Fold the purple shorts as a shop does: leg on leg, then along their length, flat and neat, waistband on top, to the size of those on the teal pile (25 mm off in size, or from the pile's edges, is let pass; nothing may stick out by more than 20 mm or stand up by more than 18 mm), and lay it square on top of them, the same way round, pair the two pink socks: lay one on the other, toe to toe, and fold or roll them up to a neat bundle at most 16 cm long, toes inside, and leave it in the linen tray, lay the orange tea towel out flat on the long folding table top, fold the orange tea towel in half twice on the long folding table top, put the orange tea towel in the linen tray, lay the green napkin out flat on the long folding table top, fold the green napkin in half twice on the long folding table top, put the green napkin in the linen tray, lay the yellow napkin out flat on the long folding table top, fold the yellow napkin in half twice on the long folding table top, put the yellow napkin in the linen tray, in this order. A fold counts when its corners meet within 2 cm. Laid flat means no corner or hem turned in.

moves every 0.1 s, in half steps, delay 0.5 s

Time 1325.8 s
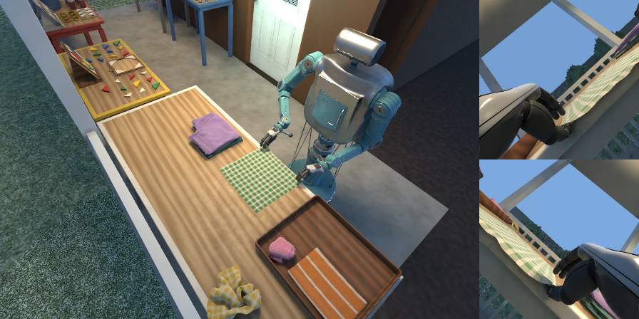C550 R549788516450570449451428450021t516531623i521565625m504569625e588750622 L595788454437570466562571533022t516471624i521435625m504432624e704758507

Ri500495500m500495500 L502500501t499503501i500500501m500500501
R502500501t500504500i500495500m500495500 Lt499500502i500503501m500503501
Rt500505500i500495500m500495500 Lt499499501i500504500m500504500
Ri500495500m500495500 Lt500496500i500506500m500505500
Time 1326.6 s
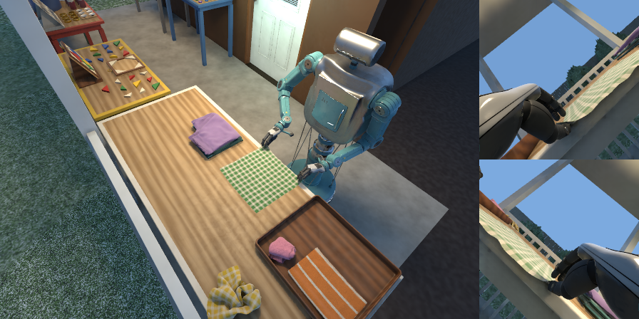C550 R550787517450570449451428450006t516536625i521556625m504559625e588749624 L596787454436569466561572533016t515468624i521438626m504436625e705758508

Rm500494500 Lt500501500i500506499m500505500
Rt501507498i499494498m501498499 Li500506499m500505500
Rt502513496i498490497m501497498 Lm500505500
Rt502519493i498487495m501495496 Lm500505500
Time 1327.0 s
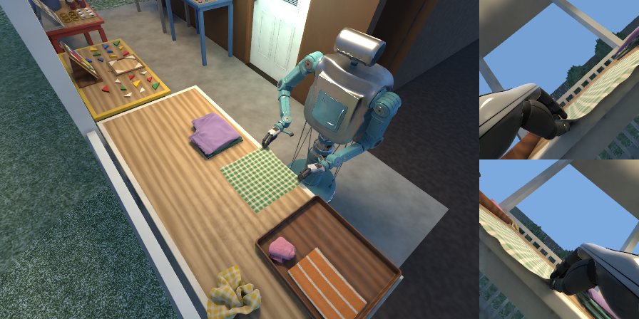C550 R550787517450570449451428450000t515540625i522553626m504553625e588749624 L596787454436569466561572533005t515464625i521445626m504443625e705758508

Lt500493498i499503499m500502499
Lt501486496i499506497m500502498
Lt502481494i499509496m500503497
Lt502483495
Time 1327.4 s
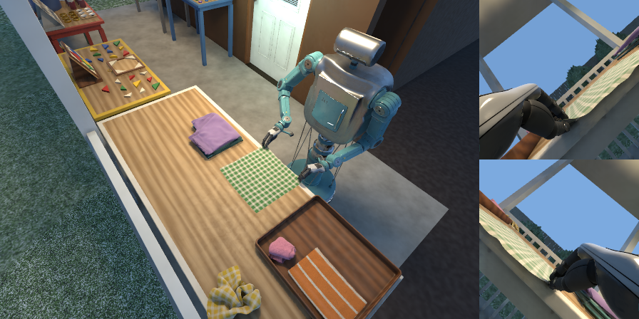C550 R550787517450570449451428450000t514541626i522551626m504551626e588749624 L596787454436569466561572533000t515465625i522451625m504448626e705758508

L500498500t502489497i499507498m500502500
R497490498501502498500 L498490499501500498500t502489496m501502499
R496478495502502497500 L496478499504500495500t502487496i497508497m501503499
R495464494504500495500 L494464498503502492500t502485495i498508496
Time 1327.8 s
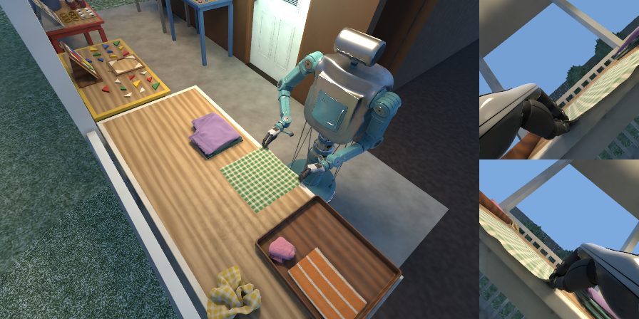C550 R550787517450570449451428450000t514542625i522549625m504551626e588749624 L596787454436569466561572533000t514464625i521452625m504451625e705758508

R492456494505500494500 L494456498503502492500t503484495i498509496m500503498
R492450491508500493500 L492452497504500491500t503484495m500504498
R492450491508500493500 L491452498504500491500
R493448492508500493500 L491450498504500491500t503484494i498511495e501496436
